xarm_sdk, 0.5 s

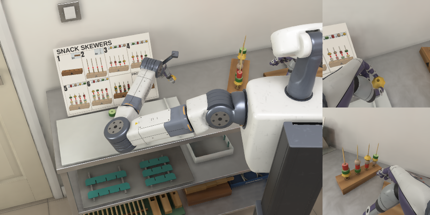R 535 -93 153, -3 48 -88, 94 32 14, 96, tips 15 -12 123, 21 106 124, 4 106 125, -13 107 122, -28 104 102. L 508 375 141, 15 -48 -87, -96 -29 0, 13, tips 15 -27 124, 15 -67 125, 6 -44 67, -10 -41 59, -22 -41 53. Base. Camera -840 372 1261, 72 3 -69, 2 -100 -1
right.set_servo_cartesian([535.4, -93.0, 152.9, 170.9, -27.5, 113.2])
right.set_gripper_position(850)
right.move_thumb(15.0, -12.0, 123.1)
right.move_index(21.1, 105.7, 124.2)
right.move_middle(4.0, 106.2, 125.3)
right.move_ring(-12.5, 106.7, 121.6)
right.move_little(-28.1, 104.4, 102.2)
left.set_servo_cartesian([508.4, 375.4, 140.9, -179.8, -30.1, -73.2])
left.set_gripper_position(117)
left.move_thumb(15.2, -27.2, 124.1)
left.move_index(14.9, -67.1, 125.0)
left.move_middle(6.3, -43.6, 66.9)
left.move_ring(-10.0, -40.7, 59.2)
left.move_little(-21.6, -40.6, 53.4)
base.move(0.0, 0.0, 0.0)

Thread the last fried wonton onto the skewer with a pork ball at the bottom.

right.set_servo_cartesian([535.5, -93.2, 153.1, 170.9, -27.5, 113.2])
left.set_servo_cartesian([565.3, 298.8, 167.3, -179.8, -30.2, -85.8])
left.set_gripper_position(0)
left.move_thumb(15.4, -32.3, 123.0)
left.move_index(15.5, -61.9, 123.9)
left.move_middle(6.2, -43.6, 66.9)
left.move_ring(-10.0, -40.4, 59.9)
left.move_little(-21.4, -40.6, 53.3)
base.move(-0.1, -0.2, 0.0)
